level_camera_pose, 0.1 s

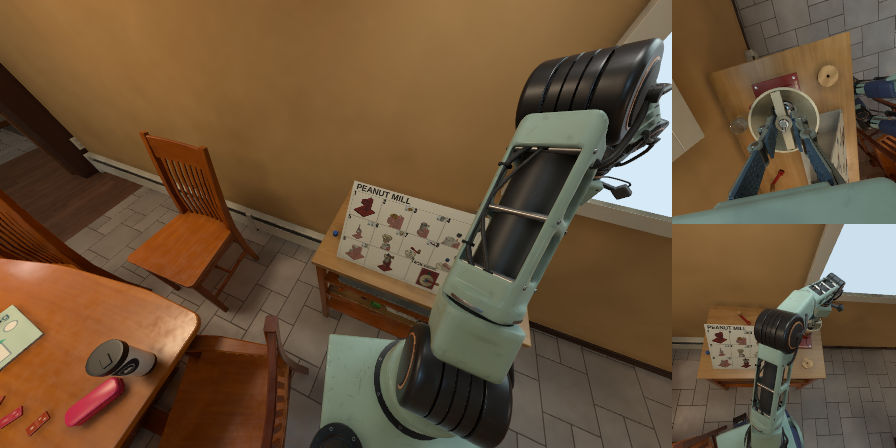R 563 510 408, 0 100 0, -39 0 -92, 25. Base. Head 5 52. Camera 763, 0 79 62, 100 0 0
R641627352500600500461500408025 B500500500 E500500

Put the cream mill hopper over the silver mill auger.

R641629352500600500461500408016
